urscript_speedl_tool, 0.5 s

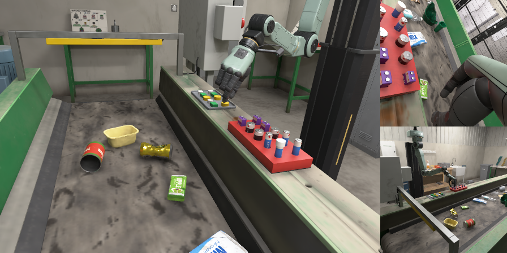R 145 285 895, -22 97 10, -52 -3 -86, 17, tips 19 30 148, 20 82 151, 8 52 89, -13 48 79. Base. Camera 590, 2 41 91, 100 -5 0

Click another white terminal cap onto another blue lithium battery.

speedl(in_tool([-0.122, -0.139, 0.057, 0.03, -0.01, 0.12]), a=5)
rq_move(217)
set_thumb([0.000, 0.000, 0.000])
set_index([0.000, 0.000, 0.000])
set_middle([0.000, 0.000, 0.000])
set_ring([0.000, 0.000, 0.000])
set_base([0.000, 0.000, 0.000])
